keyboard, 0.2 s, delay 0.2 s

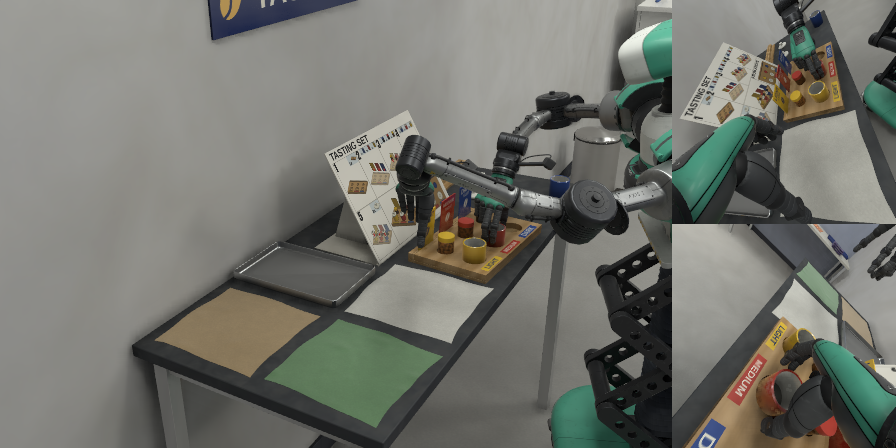R 376 800 1659, -3 100 1, -52 0 -85, 74, tips 16 2 125, 23 91 125, 6 91 125, -10 40 66, -22 39 60. L 160 654 1374, 0 100 0, -16 0 -99, 96, tips 15 12 123, 21 -106 124, 4 -106 125, -13 -107 122, -28 -104 102. Base. Camera 1676, -1 42 91, 100 3 0

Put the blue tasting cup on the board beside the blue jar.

R> d1 r19 w3 x1
